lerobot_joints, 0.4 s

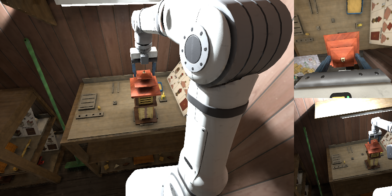R joints -13 10 97 0 73 12, 518 106 355, 0 0 -100, 3 -100 0, 79. Torso joints 530. Head -6 46. Camera 3 142 722, 69 -7 -72, -10 -100 0
{"j1.pos": -13.2, "j2.pos": 9.6, "j3.pos": 97.1, "j4.pos": -0.2, "j5.pos": 73.1, "j6.pos": 11.6, "grip.pos": 72, "t1.pos": 530.0, "pan.pos": -5.5, "tilt.pos": 46.4}

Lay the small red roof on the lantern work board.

{"j1.pos": -13.2, "j2.pos": 9.5, "j3.pos": 97.1, "j4.pos": -0.2, "j5.pos": 73.2, "j6.pos": 11.1, "grip.pos": 68, "t1.pos": 530.0, "pan.pos": -5.5, "tilt.pos": 46.3}
